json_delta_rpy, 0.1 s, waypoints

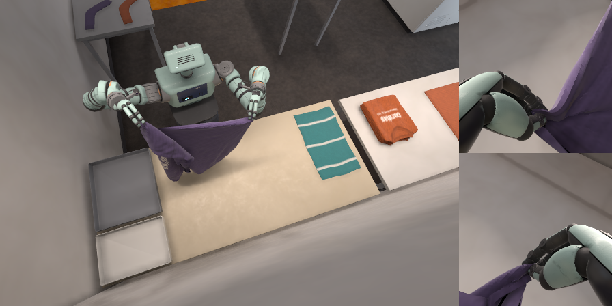R 494 -252 783, 89 31 -35, 33 11 94, 0, tips 10 43 100, 19 46 105, 3 44 103. L 536 148 622, 70 -42 -57, -49 30 -82, 0, tips 12 -39 101, 19 -48 105, 3 -47 105. Base. Camera 911 -134 1430, -30 16 -94, 39 92 3

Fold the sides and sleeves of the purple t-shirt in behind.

{"right": {"position": {"x": -0.3, "y": -0.3, "z": 0.3}, "rotation": {"roll": -0.2, "pitch": 0.4, "yaw": 0.0}, "grip": 0.01, "thumb": {"thumb_x": 6.4, "thumb_y": 21.7, "thumb_z": -13.4}, "index": {"index_x": -3.8, "index_y": -21.1, "index_z": -11.8}, "middle": {"middle_x": 1.1, "middle_y": -8.6, "middle_z": -4.7}}, "left": {"position": {"x": -0.6, "y": -0.2, "z": 0.3}, "rotation": {"roll": 0.0, "pitch": 0.2, "yaw": 0.3}, "thumb": {"thumb_x": 5.0, "thumb_y": -23.9, "thumb_z": -14.2}, "index": {"index_x": -2.4, "index_y": 21.3, "index_z": -11.3}, "middle": {"middle_x": 0.5, "middle_y": 9.6, "middle_z": -4.9}}}
